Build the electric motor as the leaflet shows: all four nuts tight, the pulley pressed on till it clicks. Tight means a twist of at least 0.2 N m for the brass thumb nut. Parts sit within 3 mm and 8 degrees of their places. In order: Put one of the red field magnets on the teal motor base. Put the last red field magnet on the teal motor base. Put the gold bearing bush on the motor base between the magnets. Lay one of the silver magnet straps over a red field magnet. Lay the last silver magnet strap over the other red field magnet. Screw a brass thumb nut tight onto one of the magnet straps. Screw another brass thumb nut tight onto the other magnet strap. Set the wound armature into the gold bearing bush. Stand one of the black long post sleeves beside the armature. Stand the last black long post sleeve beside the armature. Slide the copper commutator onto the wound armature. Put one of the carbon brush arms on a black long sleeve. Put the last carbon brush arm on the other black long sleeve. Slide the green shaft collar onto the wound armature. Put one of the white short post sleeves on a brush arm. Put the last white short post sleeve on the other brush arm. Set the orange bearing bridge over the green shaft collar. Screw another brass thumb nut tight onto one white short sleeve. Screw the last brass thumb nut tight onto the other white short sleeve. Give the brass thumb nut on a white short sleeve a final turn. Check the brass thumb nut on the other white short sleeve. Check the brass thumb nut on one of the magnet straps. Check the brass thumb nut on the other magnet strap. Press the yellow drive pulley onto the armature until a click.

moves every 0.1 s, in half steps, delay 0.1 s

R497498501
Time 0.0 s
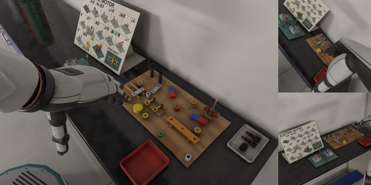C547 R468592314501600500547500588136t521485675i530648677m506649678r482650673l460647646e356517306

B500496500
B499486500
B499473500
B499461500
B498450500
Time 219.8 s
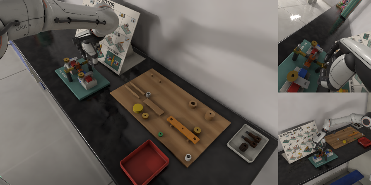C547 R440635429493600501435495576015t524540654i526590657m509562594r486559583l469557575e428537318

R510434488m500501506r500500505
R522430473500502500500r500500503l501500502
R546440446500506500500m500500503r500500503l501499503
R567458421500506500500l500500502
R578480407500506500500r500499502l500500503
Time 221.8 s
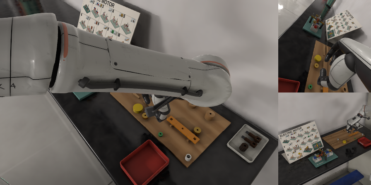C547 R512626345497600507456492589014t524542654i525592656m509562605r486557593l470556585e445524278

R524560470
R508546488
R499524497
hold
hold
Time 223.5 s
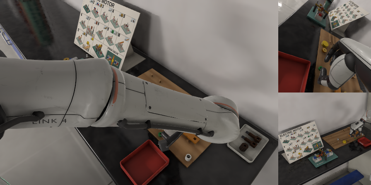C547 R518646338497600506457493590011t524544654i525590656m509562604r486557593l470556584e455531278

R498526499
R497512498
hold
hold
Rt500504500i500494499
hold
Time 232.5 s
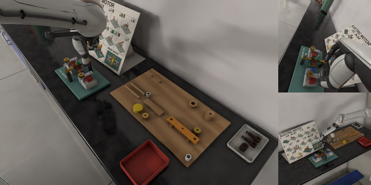C547 R444617406489599507466489594016t524540655i524593657m509562605r486558592l470555583e418517291

R590506410498518496500
R591508409498518496500
R588508409497518498500
R591506409495522497500
R589508412496522495500
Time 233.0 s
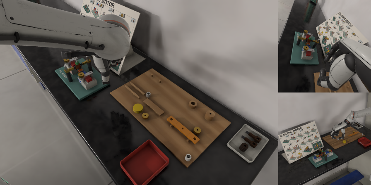C547 R469618383492599509483490598016t524540655i524593657m509562605r486557594l470556584e419513279

R590508410496522495500
R590508410498522496500
R590508410497522498500
R591508409495522497500
R592508411496520495500
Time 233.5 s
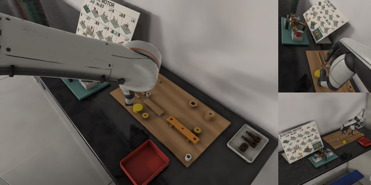C547 R493620359496599509503491600016t524540655i524593657m509562605r486557594l470556584e421513272

R592508411496520495500
R589508412496520495500
R589508412496518495500
R589514412497516498500
R591522413497516498500
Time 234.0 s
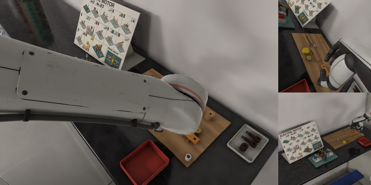C547 R518622335500600508521492597016t524540655i524593657m509562605r486557594l470556584e428514269

R585532419498514496500
R570548431498512496500
R551560449498510496500
R526558474
R509546489
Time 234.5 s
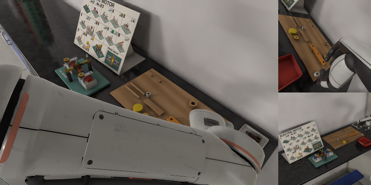C547 R539633316501600507533493594016t524540655i524593657m509562605r486557594l470556584e442520266

R498524499
R497506501
hold
hold
R497512501
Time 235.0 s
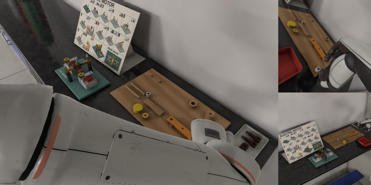C547 R540639314503600507533493594016t524540655i524593657m509562605r486557594l470556584e445522266

R496528502t500503499i500497499m500500499r500500499
R496542502t500502500i500498500m499500500r499500500
R497546501t500502499i500498499m500500499r500500499
R497542501498502499500t500500501i500500501m500500501r500500501
R498526499t500499500i500501500
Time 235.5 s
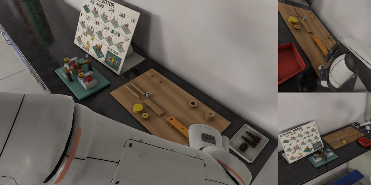C547 R540647315502600506533493594013t524542655i524591656m509562605r486557593l470556584e449524267

R497512501t500499500i500501500
hold
R498498499i500499500
hold
Rt500503500i500497500
R498498499500498500500t500505500i500495500
Ri501495500
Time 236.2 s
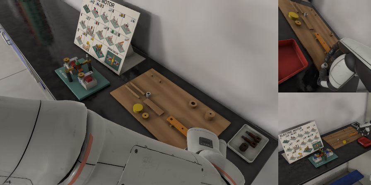C547 R540651315503600505534494594014t524542654i525591657m509562606r486557594l470556584e451525267

R498498499500500500500i501495500
R497498501500502500500t500502500i501495500
Rt500502500i500495500
Rt500503500i500495500
Rt500499500i500499500
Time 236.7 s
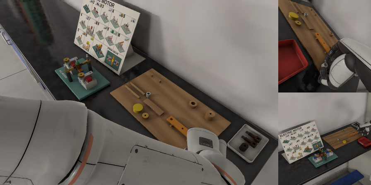C547 R540651315503600505534494594004t524547654i526584657m509562606r486557594l470556584e451525267

Rt500501499i500498498m500500499r500500499
Rt501503498i501496497m500500496r500500496l501501497
Rt501506498i501494497m500499495l501501496
Ri501495498m500500495r500500496
Rt501506498i501495498m500500495r500500496l501501496
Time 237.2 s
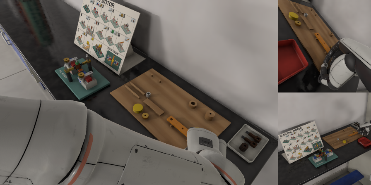C547 R540651315503600505534494594003t525548654i526581656m509562602r486557591l470556582e451525267

Rm500500495r500500496
R498494499i501494498m500500496r500501496l500501497
R497478501t500506498m500500496r500501496l500501497
R491458506m500500496r500501496l500501497
R474438526m500500496r499501496l500501497
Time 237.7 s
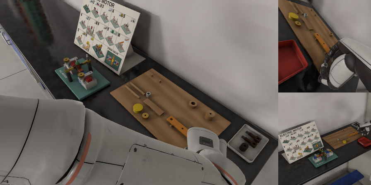C547 R540649315503600506534494594002t525548654i526581656m509562595r486558585l470558577e450525267

R456430548m500501496r499501497l500501497
R436434571
R426450583t501506498m500502498r500502498
R418460592
R419468591
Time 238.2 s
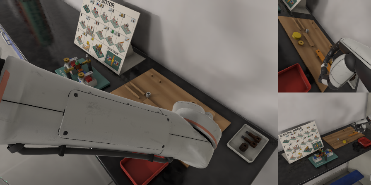C547 R527634329503600505534494594003t524548654i526581656m509563590r486559581l469559573e434517269

R417472594502498501500
R419474591
R416474591
R416474591
R418474592
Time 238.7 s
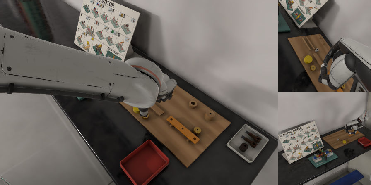C547 R505626355503600505534494594003t524548654i526581656m509564589r486560580l469559573e420512272

R419474591
R420474589
R418472592
R419474591
R418474592
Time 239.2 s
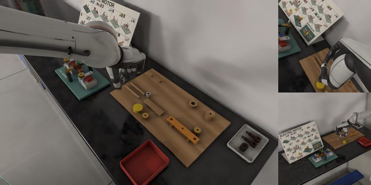C547 R483620380503600505534494594003t524548654i526581656m509564589r486560580l469559573e413511274

R418474592
R419474591
R418474592
R420478589
R420486589
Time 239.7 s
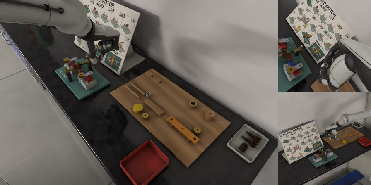C547 R460613406503600505533494594003t524548654i526581656m509564589r486560580l469559573e410513282

R420498592
R434524574
R451544554
R477548525
R494540506
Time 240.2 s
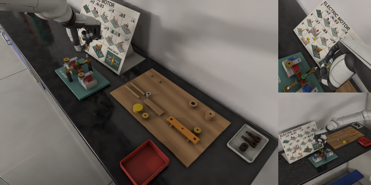C547 R441616427503600505533494594003t524548654i526581656m509564589r486560580l469559573e409518297

R502522497
R503508495
hold
hold
hold
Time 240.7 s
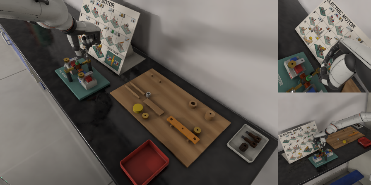C547 R440622428503600506533493594003t524548654i526581656m509564589r486560580l469559573e409519299

hold
R502498497
R503498495
hold
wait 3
R499502497t502506498r499501499
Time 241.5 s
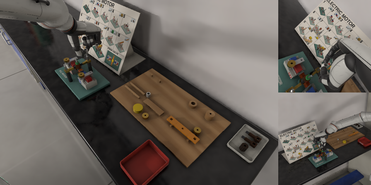C547 R440622428503600506533493594003t524548654i526581656m509564589r486560580l469559573e410519299

R499506497499500502500
R500508496
R502508497
R501508498
R501508498
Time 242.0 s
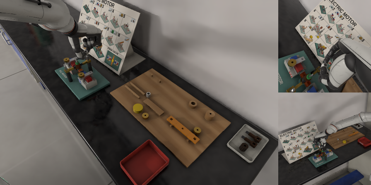C547 R440625428502600506533494594003t525548654i526581657m509564589r485561580l469559573e410519300

R499510497
R499510497
R499508497
R501508498
R502510497
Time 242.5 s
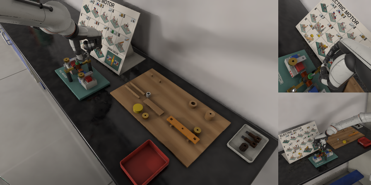C547 R440628428502600506533494594003t525548654i526581657m509564589r485561580l469559573e410520301

R500510496
R499510497
R499510497
R501510498
R501508498
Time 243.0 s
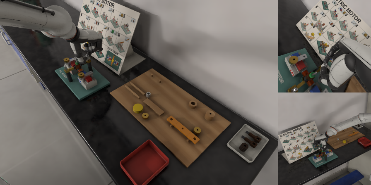C547 R440631428502600505533494594003t525548654i526581657m509564589r485561580l469559573e410521302

R499508497
R499506497
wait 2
Rt501505498i501496498
Rt500502499i500499499
Rt500499500i500501500
Rt500498500i500501500
Rt500498500i500502500
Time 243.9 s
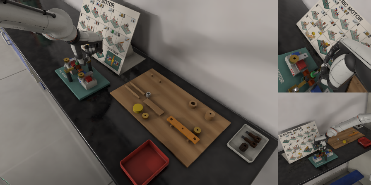C547 R440633428502600506533494594005t525547654i526582657m509564589r485561580l469559573e411521303

Rt500498500i499502500
Rt500494501i499507500m500499503r500499502l500499502
R502494497t500492501i499507500m500499508r501496504l500500504
R502482497t500492501m500497510r500497509l501497507
R499464497t500498500m500499510r500499506l501499504
R499442497t500503500m499500508r500500504l501498506
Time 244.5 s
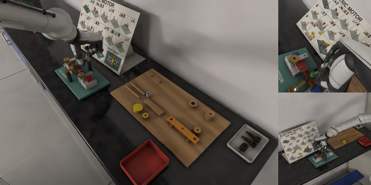C547 R440632428502600506533494594016t525539655i525590657m509562596r486557584l469558577e411521302

R499430497r500500503l501498504
R501436498m500500503r500500503l501498504
R501450498m500500502r500500503l500500502
R499472497r500500503l500500502
Rr500500503
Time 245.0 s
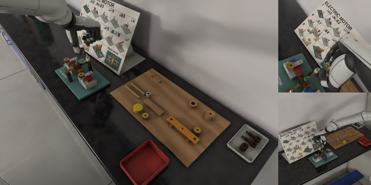C547 R440616428502600506533494594013t525542655i525591657m509561605r486557591l470555583e409518297

Rl501500501
hold
R502498497
Rt500496505i498506507
Rt499481517i496523519
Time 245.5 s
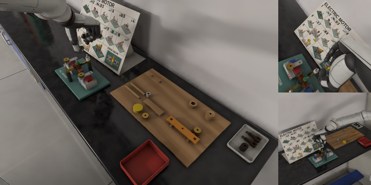C547 R440615428502600506533494594013t525542655i525591657m509561605r486557594l470556585e409518297

Rt500461522i496544520
Rt500450514i497544511
Rt499464504i501527502
Rt498482499i502514498
Rt497493499
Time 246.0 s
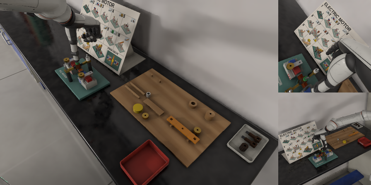C547 R440615428502600506533494594092t524489676i521644678m509562605r486557594l470556585e409518297

hold
R503498495t499505501i500498501
R519498486500504500500t500512501i500492501
R540498474500508500500t500514501i499489501
R568500456502516501500i499489500
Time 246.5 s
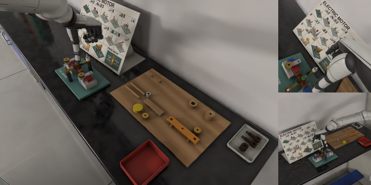C547 R443616426502600505535494594088t521492676i522642678m509562605r486557594l470556585e409518296

R591502442500524500500i500488500
R607502433500532500500i500487500
R611502430498538499500t500501498i500486500
R615502426498544499500t500507499i500487500
R613502430498544499500t500512500i500487500
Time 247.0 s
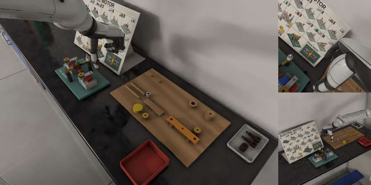C547 R469617410502600505559495580069t521501677i521621678m509562605r486557594l470556585e413515290

R613504430497544498500t500512500i500487500
R612508429497542498500t500512500i500488500
R605518432497536498500t500511500i500488500
R596528438497532498500t500511500i500489500
R577542454497524498500t500510500i500489500
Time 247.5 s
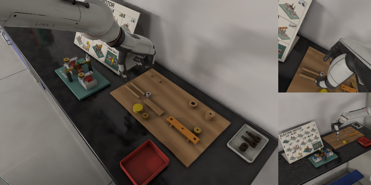C547 R499620392502600503585497553041t521520677i521602678m509562605r486557594l470556585e418516288

R554550468498516496500t500510500i500496500
R529552480499510497500t500511500i500496500
R510544492499504497500t500511500i500497500
R501524498t500501500i500498500
Rt500503499i500493499m500500498r500500498l500500498
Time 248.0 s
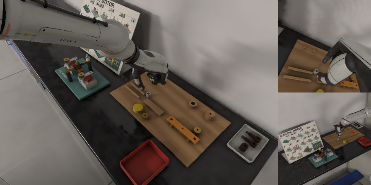C547 R509633386503600502590497544021t522536677i522594678m509562605r486557594l470556585e425519293

Rt500503500i500499500m500501500r500500501l500499500
Rt500503500i500498500r500500501l501500500
Rt500506499i500496499m500500499r500500499l500500499
Rt499502500i499501500m500500501r499500500l500501500
Rt500503500i500498500m500499500r500500499
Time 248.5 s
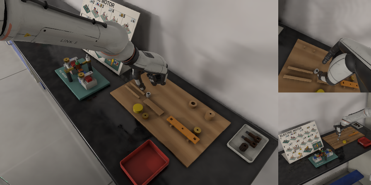C547 R509633386503600502590496544015t522540676i522589677m509562604r486557593l470555584e425520293

R497498498t500499501i499503501m500500502r500500501
Rt500500501l501500501
R498498499
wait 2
R499514497
R499528497
